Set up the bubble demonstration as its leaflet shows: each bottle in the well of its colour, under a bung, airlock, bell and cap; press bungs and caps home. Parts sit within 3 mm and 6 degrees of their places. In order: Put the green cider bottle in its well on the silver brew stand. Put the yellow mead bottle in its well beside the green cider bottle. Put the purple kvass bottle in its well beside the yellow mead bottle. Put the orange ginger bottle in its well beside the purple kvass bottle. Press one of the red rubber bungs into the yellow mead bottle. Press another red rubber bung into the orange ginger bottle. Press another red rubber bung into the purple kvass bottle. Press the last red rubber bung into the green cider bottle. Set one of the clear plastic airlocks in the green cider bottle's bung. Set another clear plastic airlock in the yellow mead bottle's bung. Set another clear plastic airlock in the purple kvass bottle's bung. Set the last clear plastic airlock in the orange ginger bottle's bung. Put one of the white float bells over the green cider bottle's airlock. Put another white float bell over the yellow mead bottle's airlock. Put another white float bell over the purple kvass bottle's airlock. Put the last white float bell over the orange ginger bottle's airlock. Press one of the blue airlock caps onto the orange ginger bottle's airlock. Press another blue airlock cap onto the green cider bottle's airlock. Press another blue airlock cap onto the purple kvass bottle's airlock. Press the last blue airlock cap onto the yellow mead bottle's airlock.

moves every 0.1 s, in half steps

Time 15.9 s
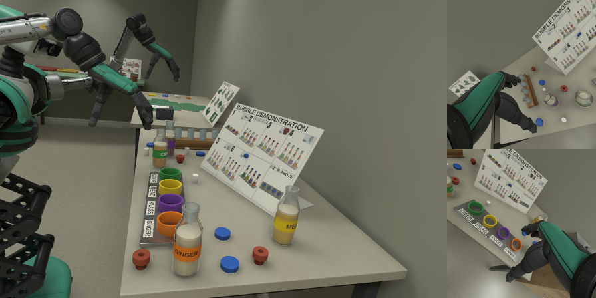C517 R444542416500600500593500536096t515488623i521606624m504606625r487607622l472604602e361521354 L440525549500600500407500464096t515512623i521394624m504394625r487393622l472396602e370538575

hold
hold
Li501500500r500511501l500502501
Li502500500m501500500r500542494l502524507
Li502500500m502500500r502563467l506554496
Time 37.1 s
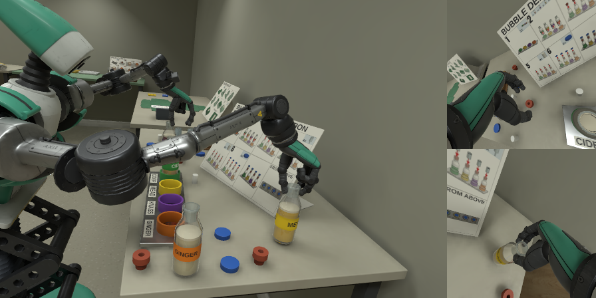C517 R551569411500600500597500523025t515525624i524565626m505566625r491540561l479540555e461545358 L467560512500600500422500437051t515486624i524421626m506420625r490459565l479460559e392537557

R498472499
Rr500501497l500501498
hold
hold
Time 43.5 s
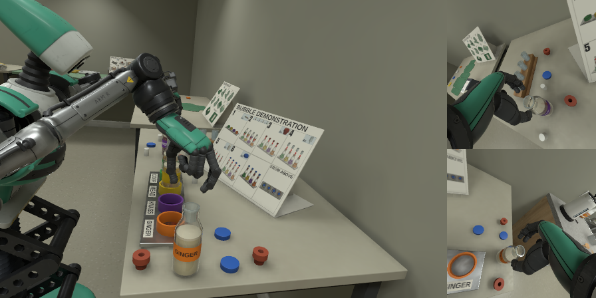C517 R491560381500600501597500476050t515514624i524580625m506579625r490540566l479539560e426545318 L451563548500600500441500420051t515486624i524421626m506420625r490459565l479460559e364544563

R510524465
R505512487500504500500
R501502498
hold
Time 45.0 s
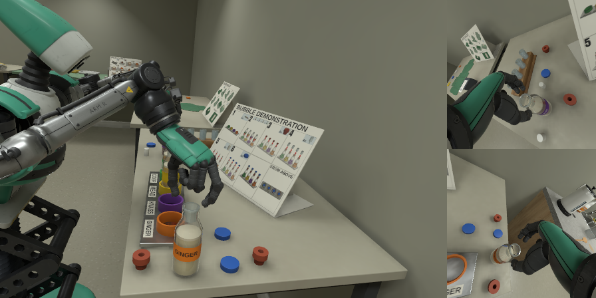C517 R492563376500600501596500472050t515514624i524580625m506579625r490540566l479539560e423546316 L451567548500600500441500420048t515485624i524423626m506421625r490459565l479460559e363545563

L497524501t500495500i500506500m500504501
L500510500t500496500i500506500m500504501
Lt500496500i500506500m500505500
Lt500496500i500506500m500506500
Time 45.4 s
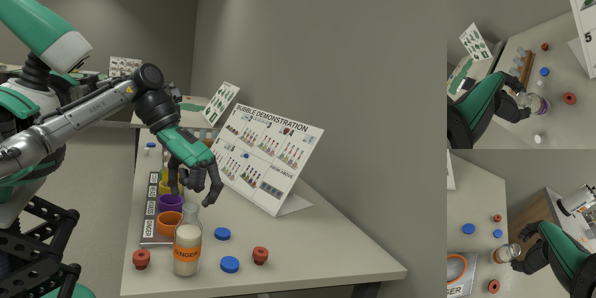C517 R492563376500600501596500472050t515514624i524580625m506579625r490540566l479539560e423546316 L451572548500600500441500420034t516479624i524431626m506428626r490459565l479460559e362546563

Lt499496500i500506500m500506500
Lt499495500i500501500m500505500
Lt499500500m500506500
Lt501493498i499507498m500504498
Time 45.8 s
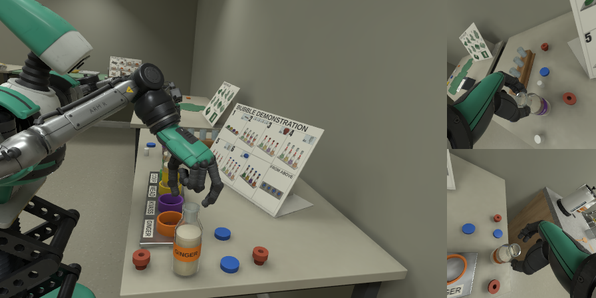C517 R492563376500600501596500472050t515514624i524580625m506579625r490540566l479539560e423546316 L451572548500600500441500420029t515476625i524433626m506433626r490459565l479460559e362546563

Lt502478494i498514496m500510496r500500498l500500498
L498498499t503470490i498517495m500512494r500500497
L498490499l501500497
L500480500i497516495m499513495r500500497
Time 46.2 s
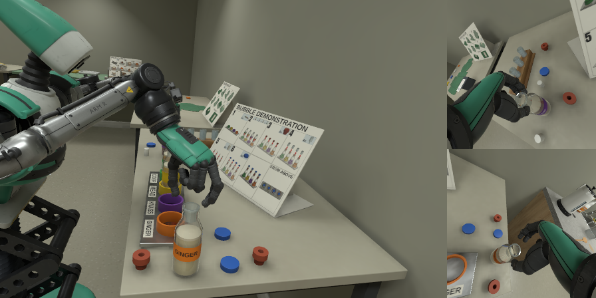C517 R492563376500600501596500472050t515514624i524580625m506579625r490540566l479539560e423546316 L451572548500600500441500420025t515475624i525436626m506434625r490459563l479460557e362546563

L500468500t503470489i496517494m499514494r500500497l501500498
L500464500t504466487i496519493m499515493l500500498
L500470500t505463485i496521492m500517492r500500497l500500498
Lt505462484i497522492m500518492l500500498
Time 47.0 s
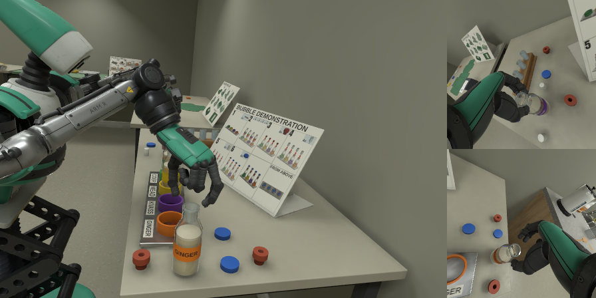C517 R492563376500600501596500472050t515514624i524580625m506579625r490540566l479539560e423546316 L451566548500600500441500420024t514475624i527437626m507434625r491459557l479459552e364545563

L507458450500514500500e529480502
L508460418500522500500t507461483i494520492r499499499l500499499e538476501
L503472395500528500500e541480497
L494486385499532502500e544484496
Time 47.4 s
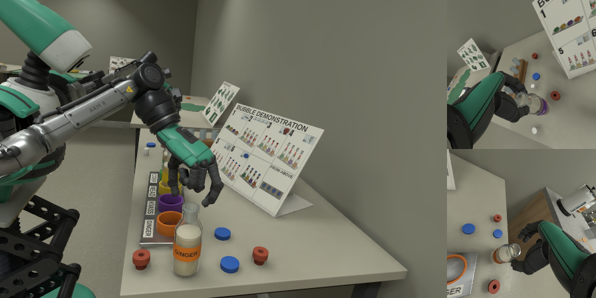C517 R492563376500600500596500472050t515514624i524580625m506579625r490540566l479539560e423546316 L452559533500600501430500429024t514475624i525436626m507434625r490458556l478458551e371541562

L488486383497532501500e542482494
L480486383498532499500e545478492
L474488381500532500500t508461483i496522491r500499500e547474487
L476488381500532500500e555470483
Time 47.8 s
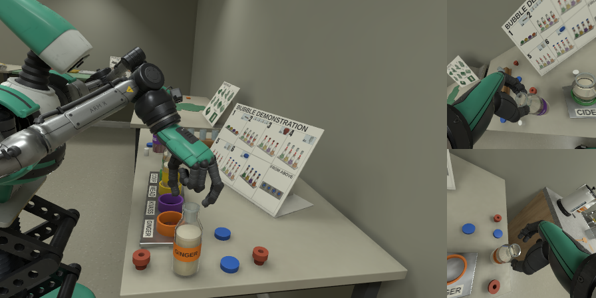C517 R492563376500600500596500472050t515514624i524580625m506579625r490540566l479539560e423545316 L449557512500600501417500444025t514474624i524436626m506434625r490458556l478458551e380537560

L480490383499532502500e565468478
L483492384497532501500e570468469
L485488385497532501500e572464464
L490490382497532501500e577464457
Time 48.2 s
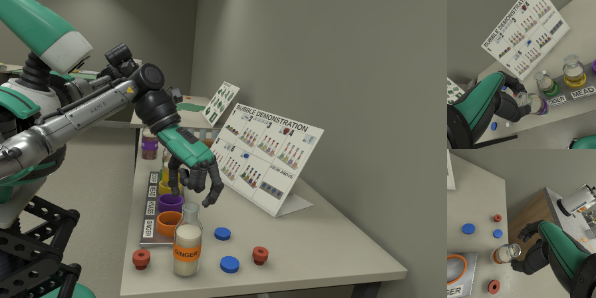C517 R492563376500600500596500472050t515514624i524580625m506579625r490540566l479539560e423546316 L445556486499600501406500467025t518475624i523435626m506435625r490457556l478458551e394530554

L499488381498532499500t503461483m499516492
L514490382498532499500
L528490385498532499500
L542490392498532499500
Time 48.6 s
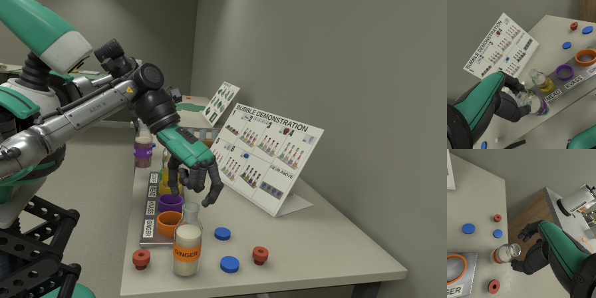C517 R492563376500600500596500472050t515514624i524580625m506579625r490540566l479539560e423546316 L447554462500600501401500489024t517475624i523435626m505436625r490457556l478458551e411524541

L555488398498532499500e560486432
L568488407498532499500
L580488416498532499500t502461483m500516493
L587498427498532499500
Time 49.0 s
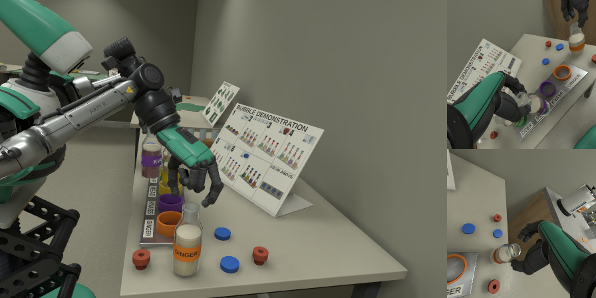C517 R492563376500600500596500472050t515514624i524580625m506579625r490540566l479539560e423546316 L459552442499600501401499512024t517475624i523435626m505435625r490457556l478458551e422522527

L589510440498530499500
L569530461497522497500
L543542479497514497500
L520534492
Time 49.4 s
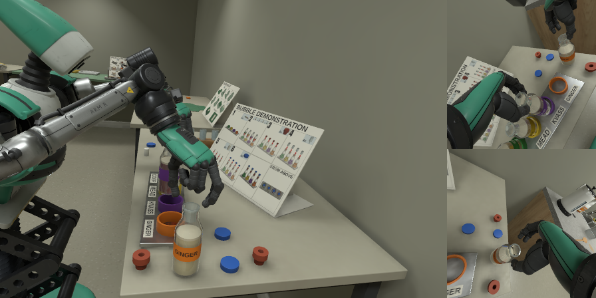C517 R492563376500600501596500472050t515514624i524580625m506579625r490540566l479539560e423546316 L473558432499600501404499528024t515474624i523435626m505435625r490457556l478458551e429528520

L509514499e499502504
Le497494503
L499496502500500500500
L499500502
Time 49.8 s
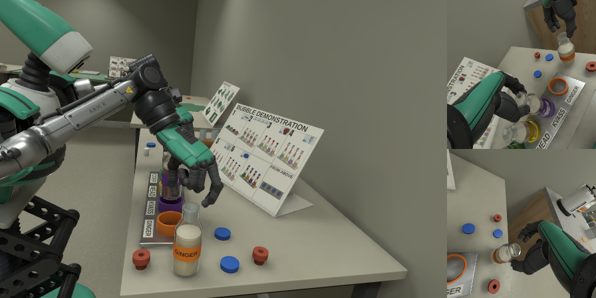C517 R492563376500600501596500472050t515514624i524580625m506579625r490540566l479539560e423546316 L474560432500600500404500528024t515474624i523435626m505435625r490457556l478458551e429528520

hold
hold
hold
Lt503462483
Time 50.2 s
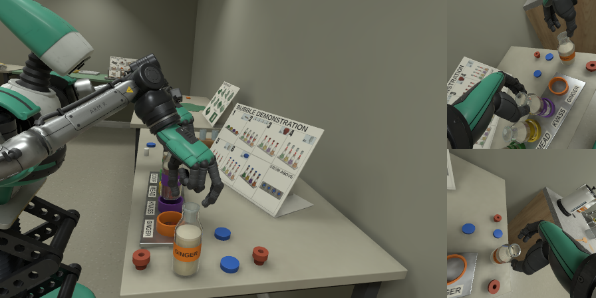C517 R492563376500600501596500472050t515514624i524580625m506579625r490540566l479539560e424546316 L474560432499600500404499528024t515474624i523435626m505435625r490457556l478458551e429528520

hold
hold
L498500499498500499500
L498506499496500499500
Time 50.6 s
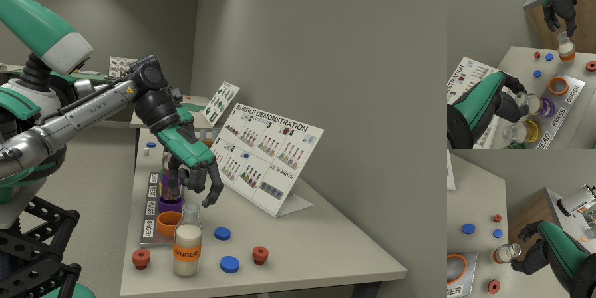C517 R492563376500600501596500472050t515514624i524580625m506579625r490540566l479539560e424546316 L474560432499600500404499528024t514474624i523435626m505435625r490457556l478458551e429528521

L501516498
L502526501
L501532498
L498532499
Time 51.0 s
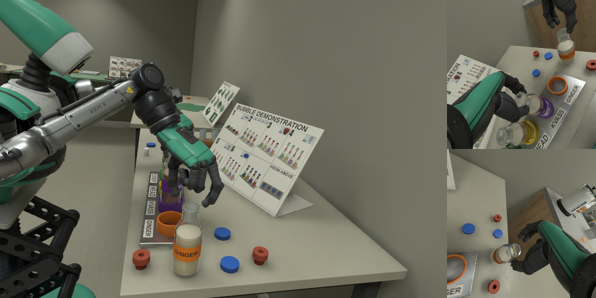C517 R492563376500600501596500472050t515514624i524580625m506579625r490540566l479539560e424546316 L475564432500600499404500528024t513474624i523435626m505435625r490457556l478458551e429531521

L498522499
L498512499
hold
hold
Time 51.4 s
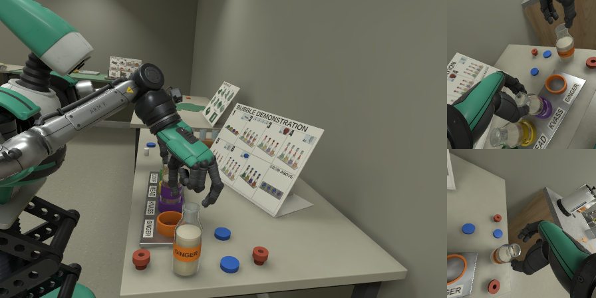C517 R492563376500600501596500472050t515514624i524580625m506579625r490540566l479539560e424546316 L474569432500600499404500528024t513474624i523435626m505435625r490457556l478458551e429533522

hold
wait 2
R503518499 Lt502480494i499511496m501509496
R504534499t500503500i500497500m500497500 L497498501t501500500i500501500m500501500
R503540499t500505500i500495500m500495500 Lt500501500i500499500m500499500
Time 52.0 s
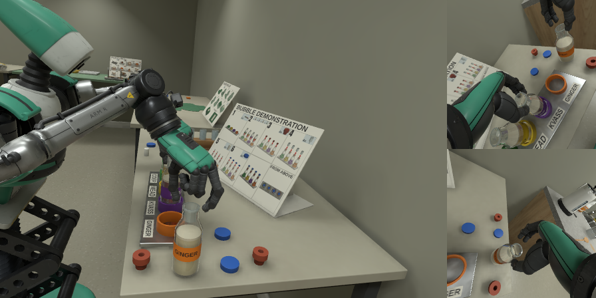C517 R493567376500600501596500472049t515515624i524579625m506579625r490540566l479539560e423547316 L474569432500600499404500528026t513476624i524435626m505434625r490457556l478458551e429533522

R500534500i500495500m500495500 Lt500501500i499498500m499499500
R500522500t500504500i500495500m500495500 Lt500501500i499498500m500498500
R500510500t500504500i500495500m500495500 L500494500t500502500i499498500m500498500
Ri500495500m500495500 L499472502t501506500i500491500m501491500r500502503l500501503
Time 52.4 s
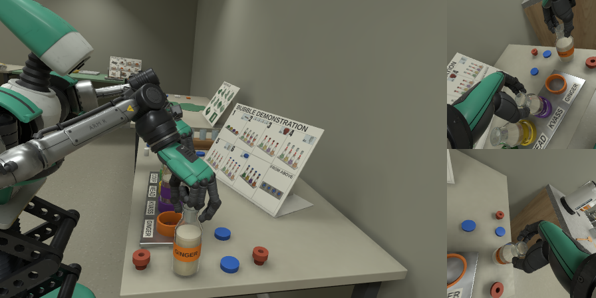C517 R493572376500600501596500472038t515520624i524573625m506573625r490540566l479539560e421548315 L474569432500600499404500529031t513478624i523432626m505432626r490457556l478458551e429533522

Rt500503500i500495500m500495500 L497450508t501509500i501487499m501488499r500503504
R498498499t500503500i500495500m500495500 L490442535500494500500t501507500i501491499m501491499r500502506l501502506
Rt500504500i500495500m500495500 L481450565500488500500l500501503e466476543
Rt500499500i500495500m500495500 L474458586500484500500t501501500l500500503
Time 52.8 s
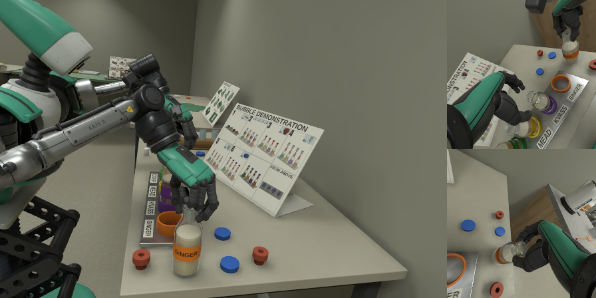C517 R493572376500600501596500472029t515523624i524567626m506567625r490540566l479539560e421547315 L473560436500600499403500526050t514486624i524421625m506421625r490460561l478460556e426529526

Rt500507499i499496499m500497499l500500499 L470466591502484501500r500500502l500500502
Rt502523494i498491497m500491496r500500498l500500498 L472472592502484501500r500500502
Rt504537486i497485494m499485492r500500497l500500497 L474476593502484501500r500500502
R500490500t504538484i497482493m499483491r500500497l501500497 L475478595502484501500r500500502l501500501
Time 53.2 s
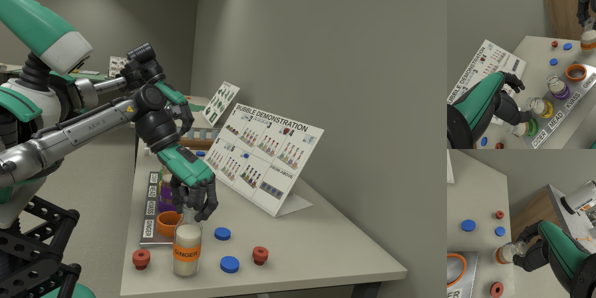C517 R493572376500600501596500472025t515525624i524565625m506565625r490540564l479539558e421547315 L467552457501600499401501513051t515486624i524421625m506420625r490460564l478460558e416528539

R500480500t504538484i497480492m500481491r500500497 L473484594501484503500e440506555
R499468502t504537485i497479493r500500497l501501497 L477496579501486503500e446506545
R501466503r500500497 L482510557502490501500l500501501
R501472503i497480493r500500497l500500498 L489514530
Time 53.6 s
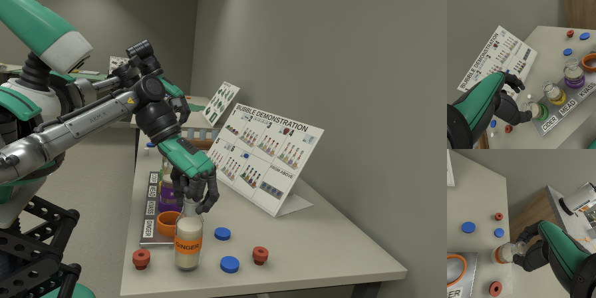C517 R493568376500600501596500472025t515525624i524565625m507565625r490540561l479540555e422547316 L463551472500600499400500505051t515486624i524421625m506420625r490460566l479460559e405530549

Rt504538484r500501497l500500498 L496510511
hold
hold
Rr499501499l500501499
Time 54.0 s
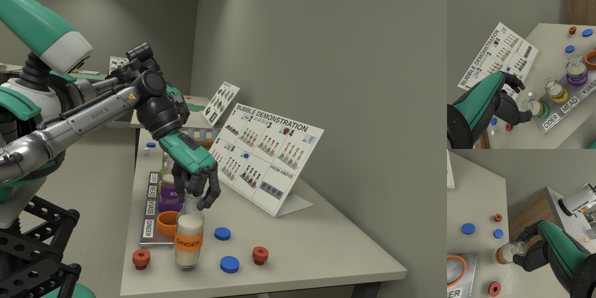C517 R493566376500600501596500472025t515525624i524565626m508565625r491541558l479540553e423546316 L463553475500600500400500504051t515486624i524421625m506420625r490460566l478461560e404531550

hold
R497494503500498500500
R486480523500492500500r500501499l500501499
R472462550500484500500
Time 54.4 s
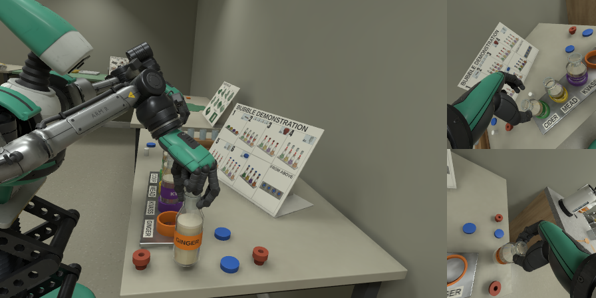C517 R492565378500600501597500474025t515525624i524565626m508565625r490541557l478541552e424546316 L463553475500600500400500503051t515486624i524421625m506420625r490460566l478461560e404531550

R463456576500476500500
R457460591500472500500e552484533
R455468599500470500500e553476538
R456476595500470500500
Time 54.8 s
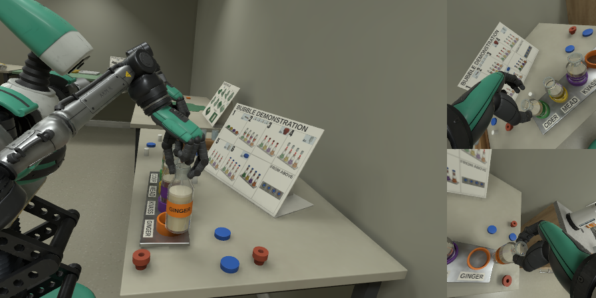C517 R484557395500600500600500492025t515525624i524565626m508565625r490542556l478542551e434543322 L463553475500600500400500503051t515486624i524421625m506420625r490460566l478461560e404531550

R465496577500474500500
R474514555500480500500
R486516529
R494508511
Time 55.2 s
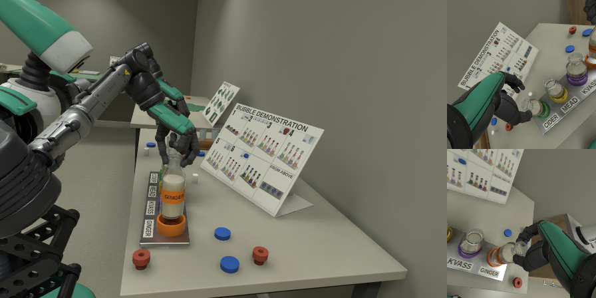C517 R479559407500600500600500506025t515525624i524565626m508565625r490542556l478542551e440542327 L463553475500600500400500503051t515486624i524421625m506420625r490460566l478461560e404531550

hold
hold
hold
hold
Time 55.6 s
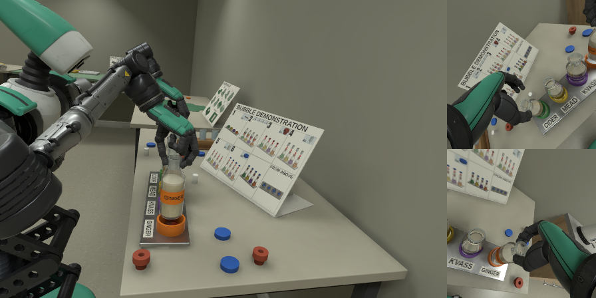C517 R479559408500600500600500506025t515525624i524565626m508565625r490542556l478542551e440542327 L463553475500600500400500503051t515486624i524421625m506420625r490460566l478461560e404531550

R503504499
R505514498
R503524497
R501530498
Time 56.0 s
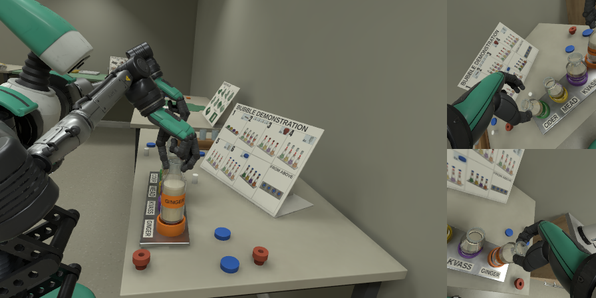C517 R480561407500600500600500506025t515525624i524565626m508565625r490542556l478542551e439543326 L463553475500600500400500503051t515486624i524421625m506420625r490460566l478461560e404531550

R498534499
R498532499
R498522499
R500510500
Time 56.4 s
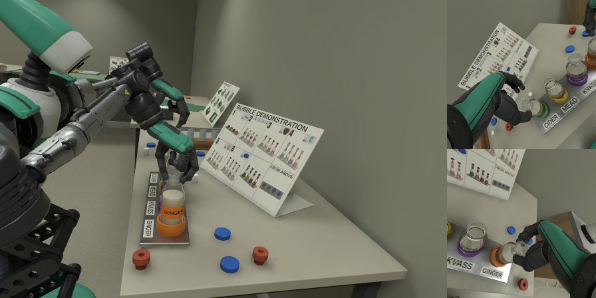C517 R480569407500600500600500506025t515525624i524565626m508565625r490542556l478542551e437546325 L463553475500600500400500503051t515486624i524421625m506420625r490460566l478461560e404531550

hold
R500502500t505538484i497481493m497480491r500501499
hold
hold
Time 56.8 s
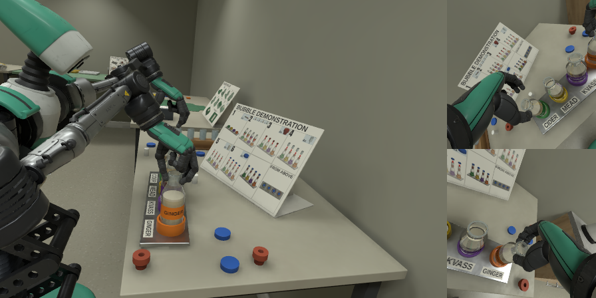C517 R480569407500600500600500506024t515525624i524565625m504564625r490543556l478542551e437546325 L462553475500600500400500503051t515486624i524421625m506420625r490460566l478461560e404531550

Rt504529490i498485495m501486494 L505496529t500498500i500501500m500501500
R498500499t501510498i499495499m501496499 L509496558500498500500t500495500i500502500l501500499
Rt499500500i500501500m501501500 L516508586t500499500i500501500l501500500
Rt499499500i500501500m500502500 L521524598500498500500
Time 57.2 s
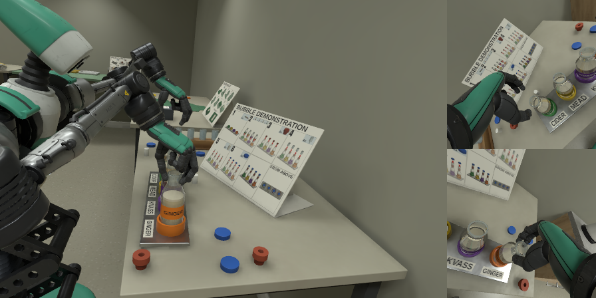C517 R480569407500600500600500506027t516524624i524566626m504565626r490543556l478542551e437546325 L464553485500600500400500503047t515483624i524422625m506421625r490460566l479461559e398534554

Rt499499500i500501500m500502500 L526534607500496500500
R500496500t499498500i500502500m500502500 L528536607e440530526
R500478500t500496500i500505500m500505500r500499502l500499501 L533538605e449522518
R501456496t500492499i499511499m501510499 L538538604500498500500
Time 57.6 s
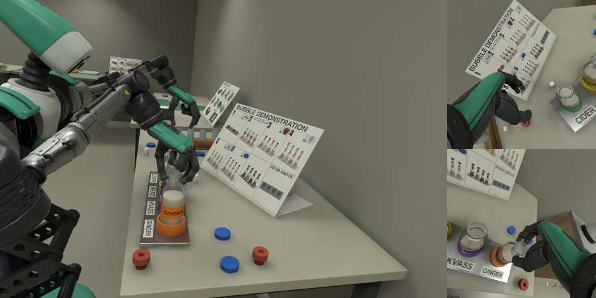C517 R480567407500600500600500506033t515521624i524569626m504569626r490542556l478541551e438546325 L471560507500600500400500501048t515485624i524422625m506421625r490460566l479461560e386541560

R505440480t500492500i499510500m501511500r500498506l501498505 L543538602500496500500
R508434458m501507500r500499504l501499504 L547538601
R509438439t500498500i500502500m501503500 L548538599503496499500
R509448433r500500502l500500502e459490471 L549538596
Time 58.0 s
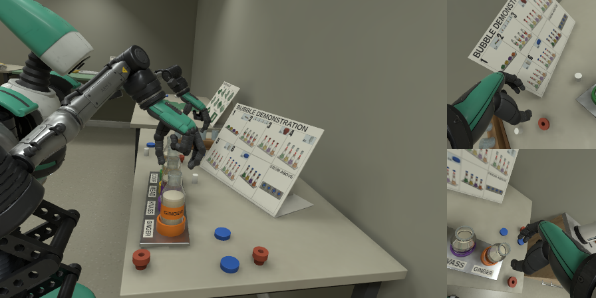C517 R481556402500600500600500506050t515514624i523579626m506579625r490541561l479540555e435543323 L479567525499600499400499499048t515485624i524422625m506421625r490460566l479461560e382545561

R507474443500502500500e459496473 L552536593
R506498458r500500502l500500502 L557536590500498500500
R506508477r500500502l500500502 L564536590500496500500
R504506489r500500502 L567540587
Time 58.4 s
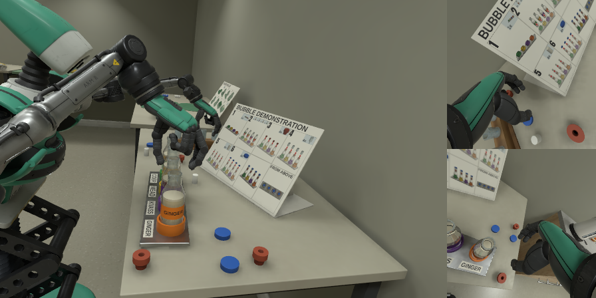C517 R482552391500600500600500505050t515514624i524579625m506579625r490541564l478540558e428543319 L492576546499600500400499497048t515485624i524422625m506421625r490460566l479461560e387547560

Rr500500502 L572538585501496498500
Rl501500501 L573540581e564504474
L575540577
L572542572501498496500
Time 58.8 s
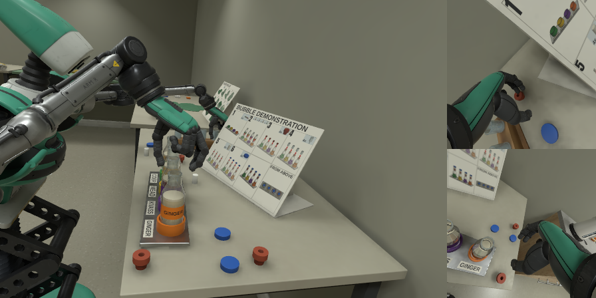C517 R482553391500600500600500505050t515514624i524579625m506579625r490541566l479539559e427544318 L507584564499600499400499496048t515485624i524422625m506421625r490460566l479461560e401549554

L562546558
L549546543503498499500
L530532523503498499500
L514512507
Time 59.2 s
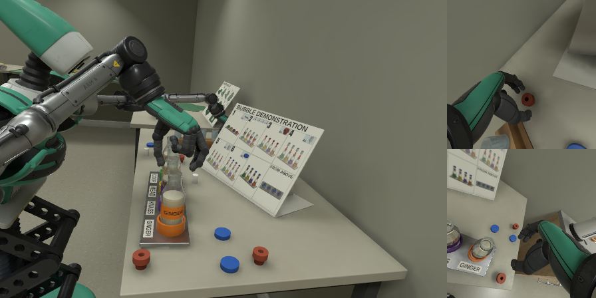C517 R483553391500600500600500505050t515514624i524579625m506579625r490541566l479539559e427543318 L517594573499600500400499494048t515485624i524422625m506421625r490460566l479461560e415551544

hold
hold
hold
hold
